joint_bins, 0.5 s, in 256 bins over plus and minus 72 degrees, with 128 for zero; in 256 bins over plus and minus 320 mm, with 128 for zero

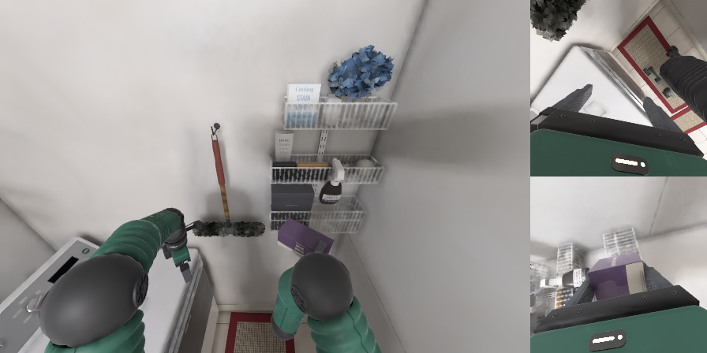R joints -28 41 2 135 66 -90 86, 521 -206 1264, 81 -59 1, 0 -1 -100, 86. L joints -1 25 -15 101 1 50 -70, 506 310 1214, 6 11 -99, -83 -55 -11, 110. Torso joints 857. Base. Head 0 33. Camera 124 1 1865, 84 0 -55, 0 -100 0

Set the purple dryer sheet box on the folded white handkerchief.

128 138 132 127 105 121 133 188 126 128 140 115 130 146 107 255 128 128 128 128 128 128
